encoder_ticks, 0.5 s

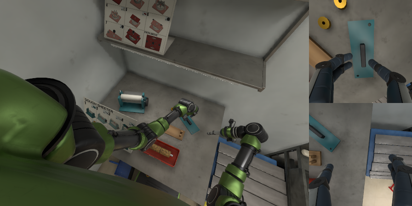R joints 12 6 97 41 -106 75, 518 -240 1029, 17 0 -98, 17 -98 3, 126, tips 0 -75 146, 12 74 147, -12 74 147. L joints -21 22 60 21 -45 146, 610 -13 939, 3 0 -100, 71 -71 2, 37, tips 0 27 146, 12 -27 147, -12 -27 147. Torso joints 842. Base. Head 26 57. Camera 97 29 1834, 49 24 -84, 44 -90 0
2187,2113,3150,2509,842,2896,126,0,-75,146,12,74,147,-12,74,147,1806,2293,2732,2285,1539,3705,37,0,27,146,12,-27,147,-12,-27,147,842,0,0,2048,2342,2699

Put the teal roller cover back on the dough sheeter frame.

2188,2113,3150,2509,842,2896,126,0,-75,146,12,74,147,-12,74,147,1785,2328,2636,2208,1621,3852,37,0,28,146,12,-26,147,-12,-26,147,842,0,0,2048,2340,2699
